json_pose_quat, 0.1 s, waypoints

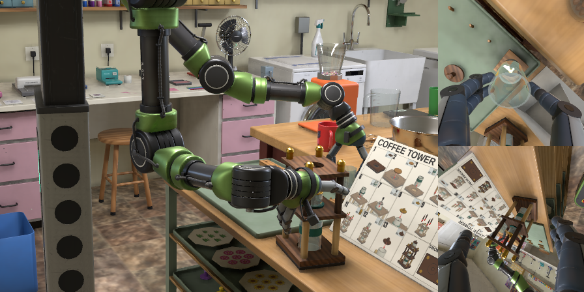R 379 -442 226, 57 54 -62, -81 22 -55, 126, tips 0 -75 146, 12 74 147, -12 74 147. L 711 20 133, 0 0 -100, 70 -71 0, 51, tips 0 34 145, 12 -34 147, -12 -35 147. Base. Camera -198 -1606 725, 28 92 -27, 96 -29 2
{"right": {"position": [0.379, -0.442, 0.226], "rotation": [0.434, -0.625, 0.649, -0.005], "gripper": 0.126, "thumb": [0.000, -0.075, 0.146], "index": [0.012, 0.074, 0.147], "middle": [-0.012, 0.074, 0.147]}, "left": {"position": [0.711, 0.020, 0.133], "rotation": [0.000, 0.925, 0.381, -0.002], "gripper": 0.051, "thumb": [0.000, 0.034, 0.145], "index": [0.012, -0.034, 0.147], "middle": [-0.012, -0.035, 0.147]}, "base": [0.000, 0.000, 0.000]}

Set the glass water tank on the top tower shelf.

{"right": {"rotation": [0.434, -0.626, 0.648, -0.004]}, "left": {"position": [0.711, 0.020, 0.149], "rotation": [-0.001, 0.925, 0.381, -0.004], "gripper": 0.037, "thumb": [0.000, 0.019, 0.142], "index": [0.012, -0.022, 0.145], "middle": [-0.012, -0.021, 0.144]}}
